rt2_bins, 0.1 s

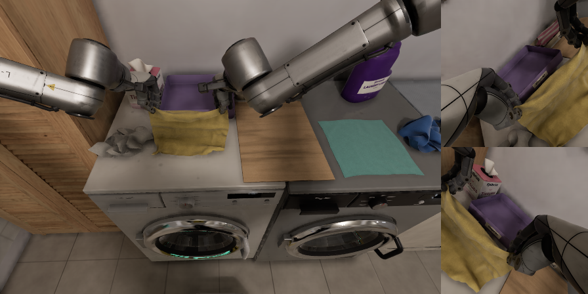R 635 -4 147, 5 1 -100, 97 24 5, 0, tips 18 47 132, 25 61 135, 6 59 134, -11 56 132. L 636 203 147, 5 -1 -100, -97 25 -5, 0, tips 18 -46 132, 24 -62 134, 6 -61 134, -12 -59 131. Base. Head 0 49. Camera 134 1 551, 66 0 -76, 0 -100 0

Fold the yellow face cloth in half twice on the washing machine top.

0 128 128 128 128 128 128 255 128 128 128 128 128 128 128 128 128 128 128 128 128 128 128 128 128 128 255 128 128 128 128 128 128 128 128 128 128 128 128 128 128 128 128 128
